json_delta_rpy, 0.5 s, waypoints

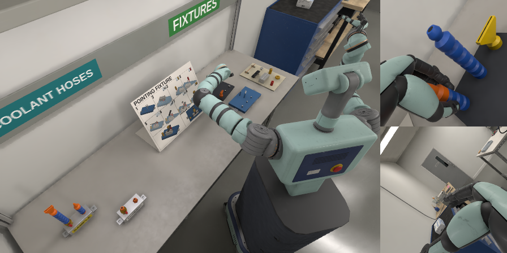R 501 -331 516, 98 8 17, 10 -99 -8, 81, tips 13 -10 103, 18 89 104, 3 90 105. L 671 245 51, 0 0 -100, -92 -40 0, 14, tips 13 -25 104, 20 -51 105, 5 -53 105. Base. Camera -358 578 982, 61 -12 -78, -19 -98 0

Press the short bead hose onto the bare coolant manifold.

{"right": {"position": {"x": -0.1, "y": 0.0, "z": 0.0}, "rotation": {"roll": 0.0, "pitch": 0.1, "yaw": 0.0}}, "left": {"position": {"x": -0.5, "y": 0.5, "z": 17.2}, "grip": 0.00, "thumb": {"thumb_x": 1.9, "thumb_y": -17.2, "thumb_z": -5.5}, "index": {"index_x": -1.7, "index_y": 9.6, "index_z": -3.0}, "middle": {"middle_x": 0.0, "middle_y": 7.8, "middle_z": -3.0}}, "base": {"forward": 0.1, "left": -0.1, "turn_left": 0.0}}
